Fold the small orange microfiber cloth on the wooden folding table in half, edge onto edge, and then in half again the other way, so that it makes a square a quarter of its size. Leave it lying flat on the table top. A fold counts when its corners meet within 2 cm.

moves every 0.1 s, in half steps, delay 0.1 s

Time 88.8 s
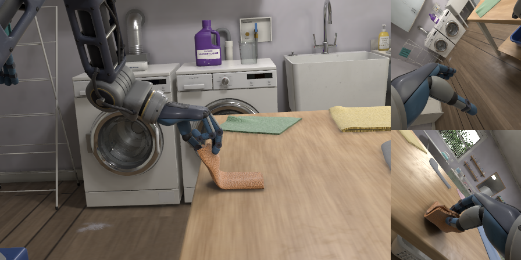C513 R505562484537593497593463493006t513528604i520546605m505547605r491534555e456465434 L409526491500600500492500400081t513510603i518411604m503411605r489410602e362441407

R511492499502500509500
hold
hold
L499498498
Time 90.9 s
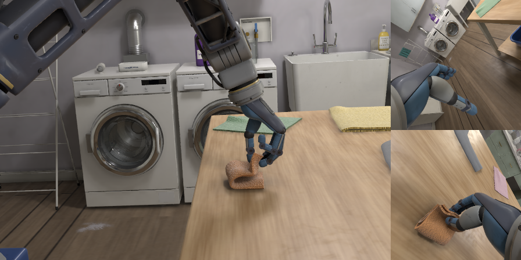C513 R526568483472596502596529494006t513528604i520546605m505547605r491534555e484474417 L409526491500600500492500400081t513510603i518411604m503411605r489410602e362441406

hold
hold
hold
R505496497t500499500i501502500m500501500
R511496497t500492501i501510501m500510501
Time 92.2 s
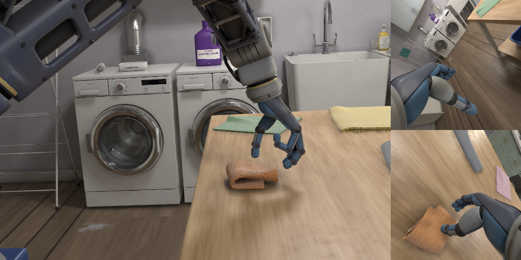C513 R533567482465594502594535494046t513510605i520569605m505568606r491534556e489479416 L409526491500600500492500400081t513510603i518411604m503411605r489410602e362441406

R509494498501500513500
R505496497
hold
hold
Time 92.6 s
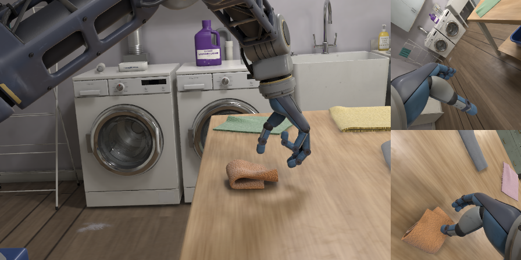C513 R535566482457590502590543494047t513509605i520569605m505568606r491534556e493483415 L409526491500600500492500400081t513510603i518411604m503411605r489410602e362441407

hold
R497500497501500504500t500489500i500511500m500512500
R492504498500500506500t500485500i500516500m500516500
R490506499500500506500
R487504501500500506500
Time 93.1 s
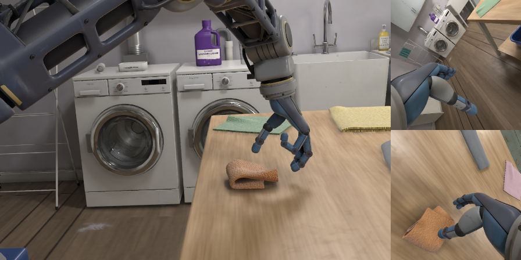C513 R534567482454589502589546494071t512498605i520581605m505581606r491534556e493484414 L409526491500600500492500400081t513510603i518411604m503411605r489410602e362441406

R488502499500500506500
R486504498500500506500
R484504498
R482504499
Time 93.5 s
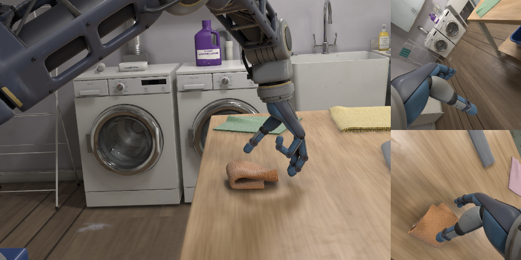C513 R531568482450587502587550494077t512494604i520585605m505584606r491534556e494485414 L409526491500600500492500400081t513510603i518411604m503411605r489410602e362441406

R479502501
R479500501
R480498499
R480498499
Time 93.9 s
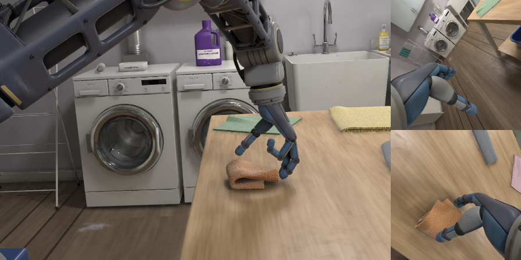C513 R527569482450587503587550494078t512494604i520585605m505584606r491534556e493483414 L409526491500600500492500400081t513510603i518411604m503411605r489410602e362441406

R482496499
R482494499
R485494500
R490496499
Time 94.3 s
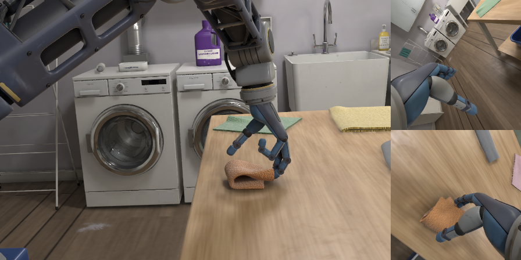C513 R524569483450587503587550494078t512494604i520585605m505584606r491534556e492481414 L409526491500600500492500400081t513510603i518411604m503411605r489410602e362441407

R494498498
hold
R507496498
R513496497
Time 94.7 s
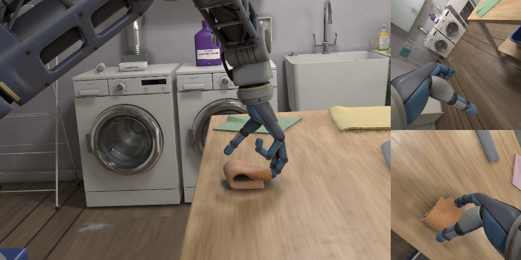C513 R523569483450587503587550495078t512494604i520585605m505584606r491534556e491480414 L409526491500600500492500400081t513510603i518411604m503411605r489410602e362441406

R511496497
R507496498
hold
hold
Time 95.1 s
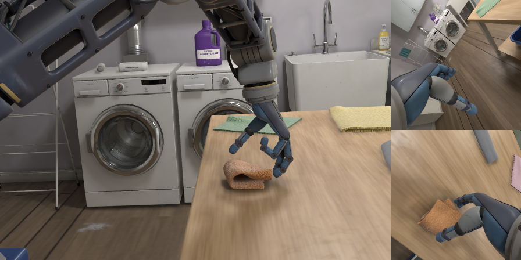C513 R525568483450587503587550495078t512494604i520585605m505584606r491534556e492481414 L409526491500600500492500400081t513510603i518411604m503411605r489410602e362441406

R499498498
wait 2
R521504506500500492500t500512500i499487500m500489500
R538510512500500485500
R526508509t500510500i500489500m500489500
R504502501501500496500t500502500
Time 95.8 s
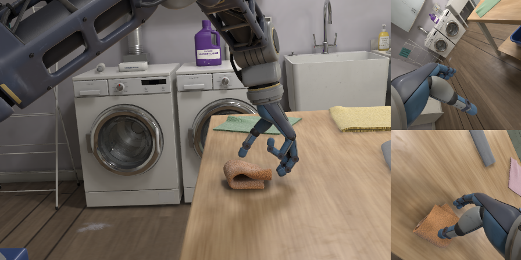C513 R530570484455589502589545494060t513503605i520574605m505576606r491534556e492483416 L409526491500600500492500400081t513510603i518411604m503411605r489410602e362441406

R490498499501500498500t500502500i500498500m500499500
R485498500t501513499i499493500m500495499r500500498
R482498499t500504500i500497500m500497499r500499500
R480498499t501513499i500494500m500492499r500500498
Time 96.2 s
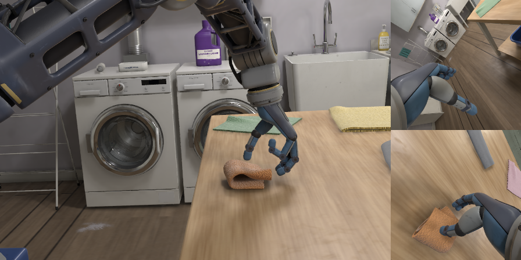C513 R529570485456590502590544494048t513509605i520569605m505571605r491534555e492483416 L409526491500600500492500400081t513510603i518411604m503411605r489410602e362441406

R479498501t500495500i500504500m500502500r500500501
R477498500
R475496499t499492500i500505500
R471496498
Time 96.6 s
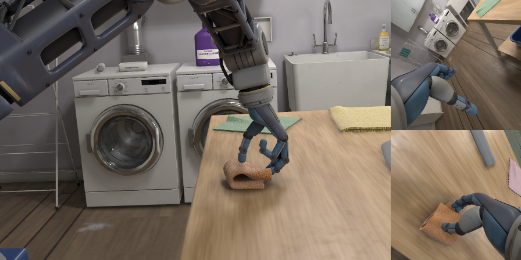C513 R525570485456590502590544494044t513512605i520569605m505569605r491534555e490481416 L409526491500600500492500400081t513510603i518411604m503411605r489410602e362441406

R469498500
R469498500
R467498499
R466498501
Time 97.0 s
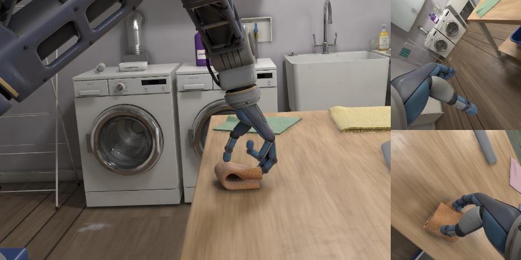C513 R519570485456590502590544494050t512508605i520571605m505571605r491534555e488478416 L409526491500600500492500400081t513510603i518411604m503411605r489410602e362441406

R466496501
R469496500
R471498498
R473498499e484488506
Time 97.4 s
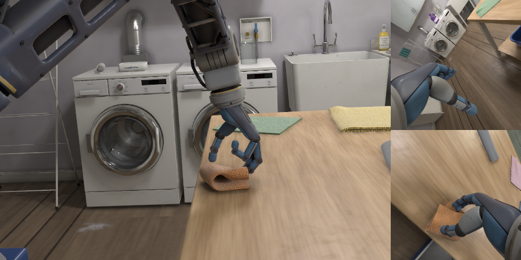C513 R512570486457590502590544494050t512508605i520571605m505571605r491534555e485475417 L409526491500600500492500400081t513510603i518411604m503411605r489410602e362441407

R477496500
R482496499
R488498499
R492496500
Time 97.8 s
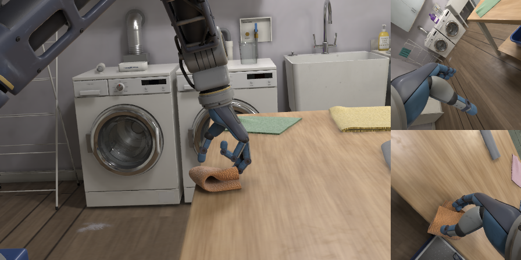C513 R507570486456590502590544494050t512508605i520571605m505571605r491534555e483473418 L409526491500600500492500400081t513510603i518411604m503411605r489410602e362441406

R496488499
R499478498
R503470497
R505466497
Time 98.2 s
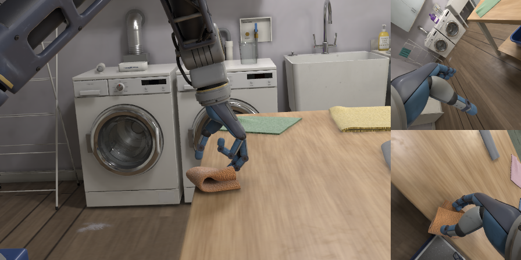C513 R506568486456590502590544494050t512508605i520571605m505571605r491534555e482472417 L409526491500600500492500400081t513510603i518411604m503411605r489410602e362441406

R505474497
R502484499
hold
hold
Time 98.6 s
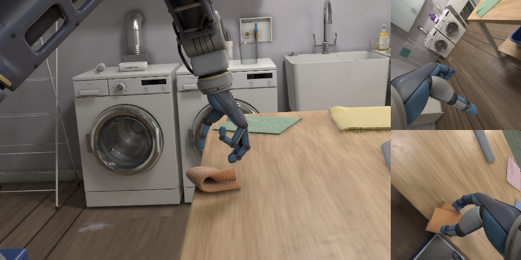C513 R507563486456590502590544494050t512508605i520571605m505571605r491534555e481470416 L409526491500600500492500400081t513510603i518411604m503411605r489410602e362441406

hold
R502492494494514498500t500506500i500495500m500495500
R505486491490526497500
R505484489488532497500i500495500m500495500
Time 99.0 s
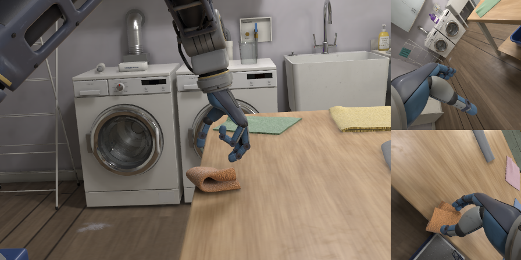C513 R508562486457590503590543490048t512509605i520570605m505570605r491534555e481470416 L409526491500600500492500400081t513510603i518411604m503411605r489410602e362441406

R505486489486532496500t500504500i500498500m500499500
R503488488486532498500t501515498i500493499m500494499r500500498
R503490488486532498500t500506499i500496499m500497499r500500499
R504492486486532496500t500497500i501500500m500499500r500500501
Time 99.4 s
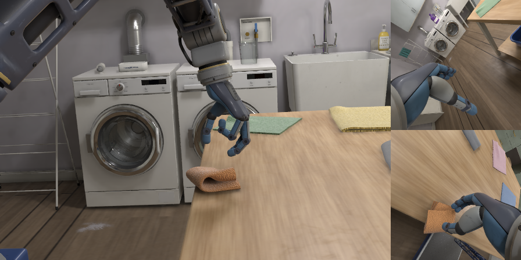C513 R509560484459591504585540466034t513518604i520564605m505565605r491534555e479470420 L409526491500600500492500400081t513510603i518411604m503411605r489410602e362441406

R501492490486532496500i500503501m500502501r500500501
R503494488486532496500
R503496490486532498500i500501500
R503498488486532498500
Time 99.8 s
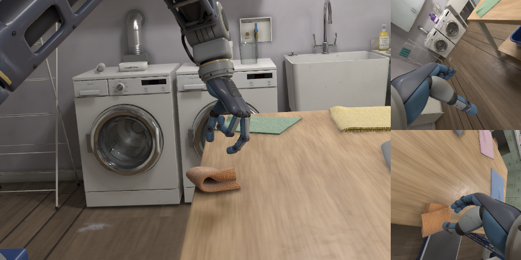C513 R510559482462593504575533443036t513516604i520564606m505564605r491534555e478472424 L409526491500600500492500400081t513510603i518411604m503411605r489410602e362441406

R501500488488532497500
R501502488488532497500
R501504488486532496500
R501506488486530498500
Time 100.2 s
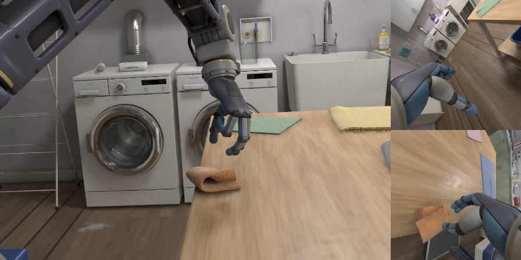C513 R510559479465594504559526424037t513515604i520564605m505564605r491534555e478476428 L409526491500600500492500400081t513510603i518411604m503411605r489410602e362441406

R501506488486530498500
R501508488486532496500
R499510489486532496500
R500510492488532497500
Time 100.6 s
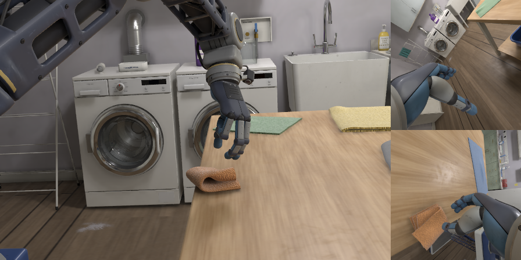C513 R511561477468595502540516410037t513515604i520564605m505564605r491534555e479481432 L409526491500600500492500400081t513510603i518411604m503411605r489410602e362441406

R500510494488530499500
R499512496492518500500
R499516498
R498518499
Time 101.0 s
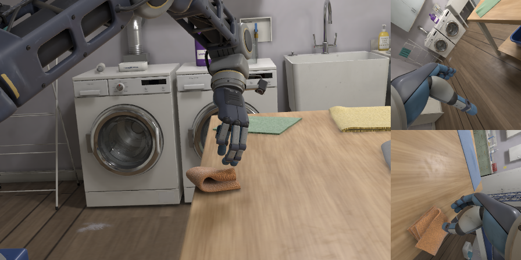C513 R511564476469595501522508403037t513515604i520564605m505564605r491534555e480486435 L409526491500600500492500400081t513510603i518411604m503411605r489410602e362441406

R498522499
R499524498
R499522498
R501514498
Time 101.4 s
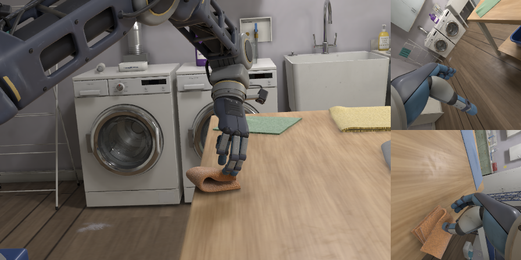C513 R511568476469595501522508403037t513515604i520564605m505564605r491534555e481489436 L409526491500600500492500400081t513510603i518411604m503411605r489410602e362441406

hold
hold
hold
R498498499t500512500i500488500m500488500
R498500501
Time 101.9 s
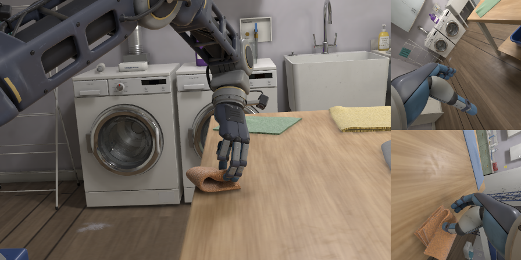C513 R511571476469595501522508403037t513515604i520564605m505564605r491534555e482490436 L409526491500600500492500400081t513510603i518411604m503411605r489410602e362441406

R497502503t500512500i500487500m500488500
Rt500501499i500498499m500499499
Rt500505499i499497499m500497499r500500499
R500498500t501510497i499495498m500495498r500500497
